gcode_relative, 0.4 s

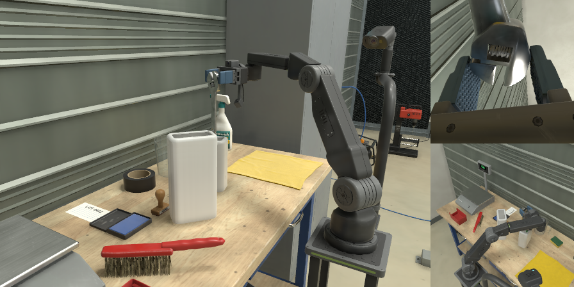R 478 -93 402, 30 95 -2, -95 30 -1, 55. Camera -98 863 520, 49 -82 -29, -86 -52 1

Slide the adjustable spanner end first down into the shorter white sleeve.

G91 G1 X11.8 Y-18.3 Z-6.8 A0.6 B0.0 C-1.4 S45.8
